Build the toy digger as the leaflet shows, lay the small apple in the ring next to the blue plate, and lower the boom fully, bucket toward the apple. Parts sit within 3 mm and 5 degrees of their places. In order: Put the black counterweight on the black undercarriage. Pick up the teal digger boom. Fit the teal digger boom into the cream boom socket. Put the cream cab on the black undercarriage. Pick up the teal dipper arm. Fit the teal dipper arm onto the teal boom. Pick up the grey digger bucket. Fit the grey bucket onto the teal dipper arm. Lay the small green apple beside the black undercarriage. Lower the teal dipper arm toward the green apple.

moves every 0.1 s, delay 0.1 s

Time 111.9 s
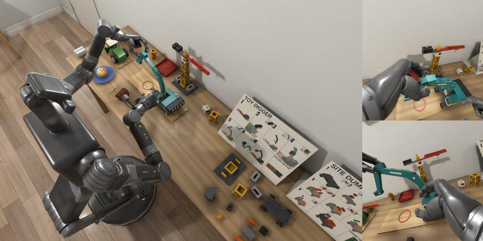C561 R453738431482550585592478532040t515519624i524575625m506574625r490540566l478539560e473755320 L447706476544579458429502429040t515480624i523426626m507426625r490459564l479461559e362728456

Lr500500502
Ll500500501
R501498499496500500500t500494500i500505500m500506500 L497493501
R501497499489498501500t500489500i500511500m500512500 L493484505
R502496499483496502500t500484500i500516500m500516500 L490475506501500498500
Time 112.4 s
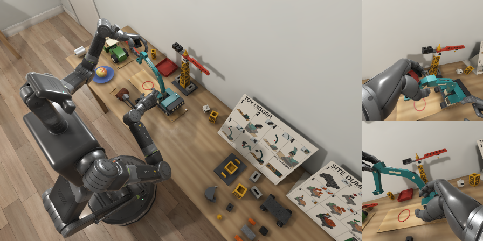C561 R454738431481555581592480535050t515515624i524579625m506579625r490540566l478539560e474754322 L446703477544579458429502429040t515480624i523426626m507426625r490459566l478461560e362726457

R502497497480495502500t500482500i500518500m500517500 L492470501501500496500
R504498495480496502500t500483500i500517500m500516500 L498468491501500494500
R505497494480496502500m500511500e513478519 L506469479502500492500
R507498492480495502500e514477517 L511474473502500491500
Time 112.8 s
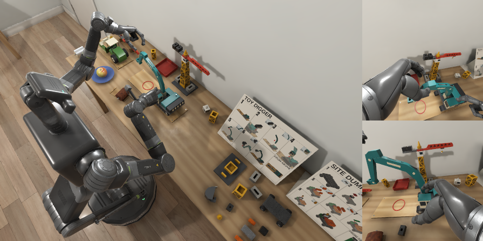C561 R455738429475574562590494544091t515494624i524601625m506599626r490540566l478539560e479746330 L445692475550576459430509430040t515480624i523426626m507426625r490459566l478461560e363722459

R508498491481495502500e519472514 L511479474502499489500
R510500488481495502500e521471510 L507486482502499491500
R512500486480494501500e518473507 L503493491501500495500
R514501482480494501500 L500497497
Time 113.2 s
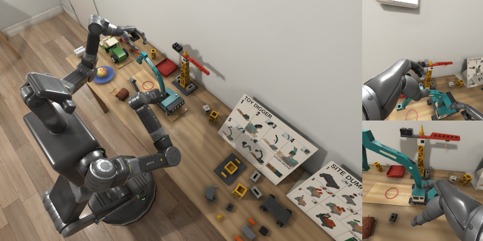C561 R459739424469587537586510550094t515493624i524602625m506601626r490540566l478539560e487735335 L448686468559571461432518429040t515480624i523426626m507426625r490459566l478461560e366724457

R516501479481493502500
R519502473482493502500e517480492
R523503468482492501500e527469483
R527504462482492501500e532461474
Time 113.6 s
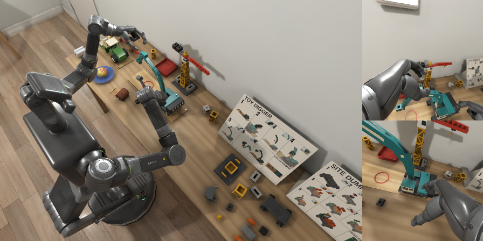C561 R466741413464593510580525554094t515493624i524602625m506601626r490540566l478539560e494726331 L448685468559571461432518429040t515480624i523426626m507426625r490459566l478461560e365724457

R531506458484492501500e529464466
R532506455486491501500e525469460
R531506453489491501500e518479458
R531506453491492501500e512489457
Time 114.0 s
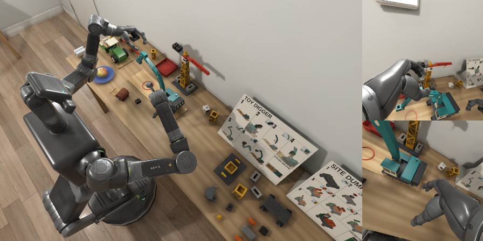C561 R478744395463592487573537557094t515493624i524602625m506601626r490540566l478539560e504714316 L448686468559571461432518429040t515480624i523426626m507426625r490459566l478461560e365724457

R532506453493492501500
R532507453494492501500
R532507452495492500500
R532507452496493500500
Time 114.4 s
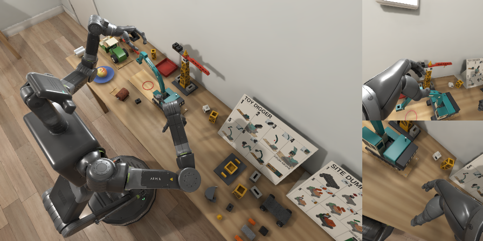C561 R491747375464590475566543561094t515493624i524602625m506601626r490540566l478539560e506712296 L448685468559571461432518429040t515480624i523426626m507426625r490459566l478461560e365724457

R531506453498493500500
R531506453499493501500
R531506452500493501500
R531506452500492501500
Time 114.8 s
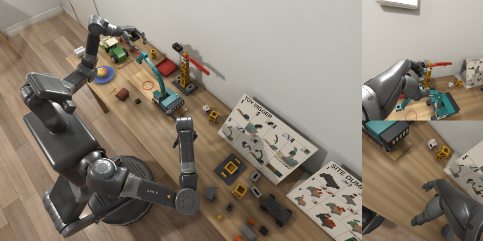C561 R504750355466589470560545566094t515493624i524602625m506601626r490540566l478539560e503709276 L448685467559571461432518429040t515480624i523426626m507426625r490459566l478461560e365724457

R531506451501491500500
R532506451503491501500
R531506452505491501500
R532506451506490501500
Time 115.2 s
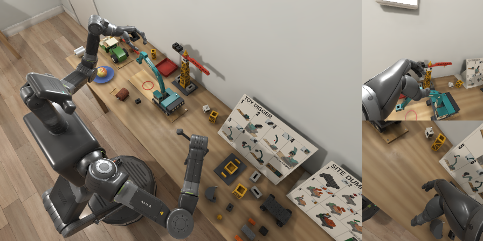C561 R517753335469590469550543575094t515493624i524602625m506601626r490540566l478539560e496703258 L448685467559571461432518429040t515480624i523426626m507426625r490459566l478461560e366724457

R531506452508489502500
R530505453510488502500
R528505455513487502500
R525504459514486503500
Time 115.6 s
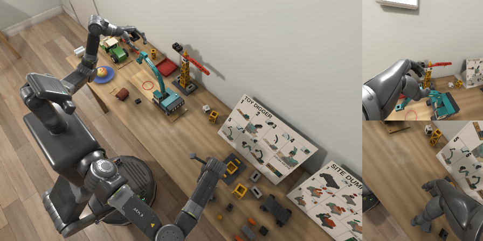C561 R530755317471593477535533587094t515493624i524602625m506601626r490540566l478539560e488695246 L448685467559571461432518429040t515480624i523426626m507426625r490459566l478461560e366724457

R521504465515487504500
R518504471516488503500
R516505475517488503500
R513508477515489503500
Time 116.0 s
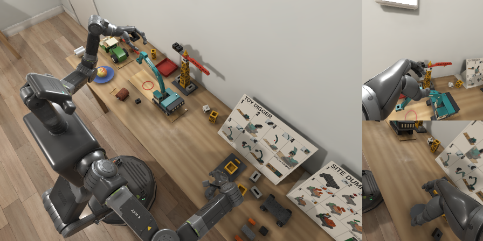C561 R538758304469595493518513597094t515493624i524602625m506601626r490540566l478539560e487694245 L448685467559571461432518429040t515480624i523426626m507426625r490459566l478461560e366724457

R511514479513490503500
R507517484509493502500
R502518491505497501500
R499514496
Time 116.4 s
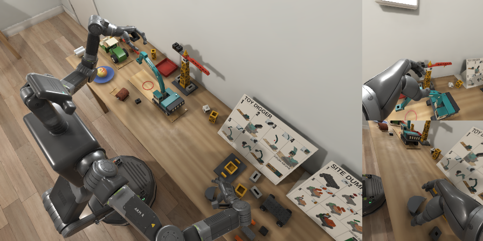C561 R541764298466594503508500600094t515493624i524602625m506601626r490540566l478539560e489700248 L449685467559571461431518429040t515480624i523426626m507426625r490459566l478461560e366724457

hold
hold
hold
hold
hold
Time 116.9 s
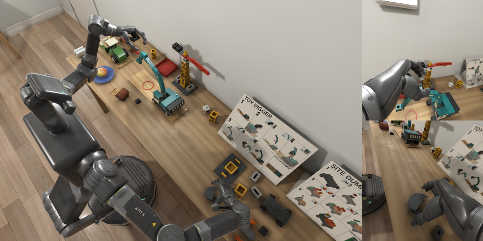C561 R541766297466594503508500600094t515493624i524602625m506601626r490540566l478539560e489700248 L448685467559571461432518429040t515480624i523426626m507426625r490459566l478461560e365724457

L499500501
R498498501 L498500502
hold
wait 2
R498505501500499500500
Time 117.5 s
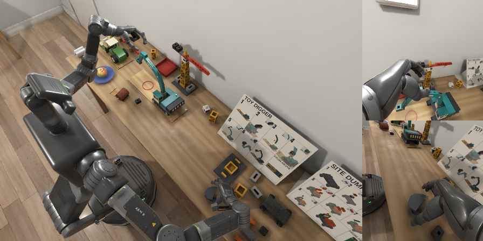C561 R541766298466594503508500600094t515493624i524602625m506601626r490540566l478539560e489700248 L448686468559571461432518429040t515480624i523426626m507426625r490459566l478461560e365724457

R498512502
R497516502
R497515502
R497514502500499500500
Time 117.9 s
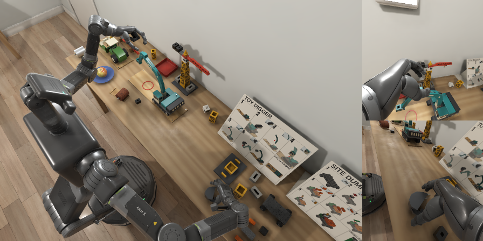C561 R540772298466594503508500600094t515493624i524602625m506601626r490540566l478539560e490703249 L448686468559571461432518429040t515480624i523426626m507426625r490459566l478461560e365724457

R497513502
R498508501
hold
R499499500
